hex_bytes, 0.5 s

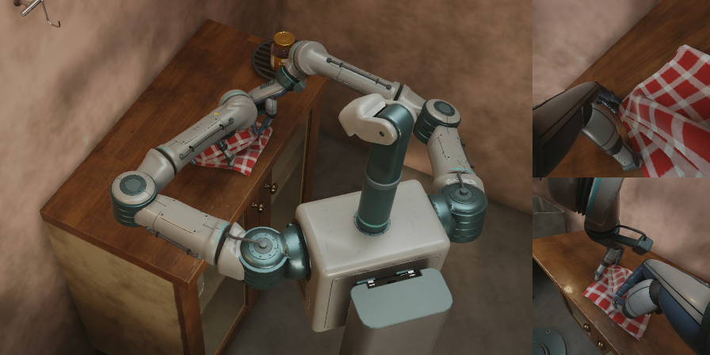R 0 1384 1227, -6 90 -42, -99 -1 13, 0, tips 16 42 122, 17 55 121, 7 33 70, -8 29 64, -17 31 56. L -125 1440 1177, 10 99 -10, 96 -12 -26, 87, tips 13 13 121, 21 -96 121, 4 -82 122, -14 -120 113, -31 -108 95. Camera 2358, 1 79 61, 100 -1 0

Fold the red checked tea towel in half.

800800800800800800FFF8008008008008008008008008008008008008008008007DD81274C7FD8C380E107800800800800800800800800800800800800800800800
